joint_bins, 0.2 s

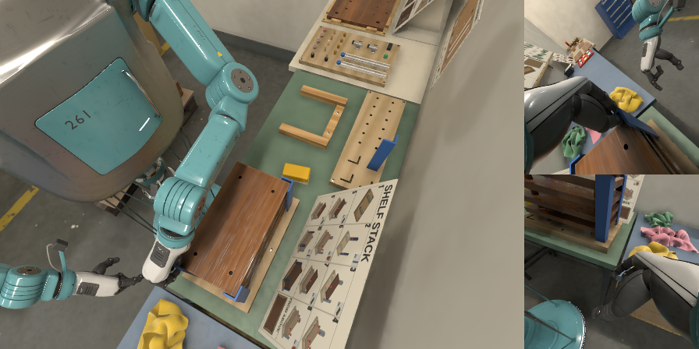R joints -37 48 -8 116 55 -31 15, 217 -251 54, -20 46 -87, 98 13 -15, 49, tips 15 4 124, 15 92 126, 6 43 72. L joints 56 0 -71 82 60 -64 -14, 378 -152 203, -2 0 -100, -8 100 0, 0, tips 16 -37 124, 21 -53 125, 4 -52 125. Torso joints 441. Base. Camera 615 -79 808, -31 33 -89, 80 59 -6

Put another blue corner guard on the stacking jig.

128 128 128 128 128 128 128 129 128 128 128 128 128 128 128 128 128 127 127 128 127 127 129 128 0 128 128 128 128 128 128 128 128 128 128 128 128 128
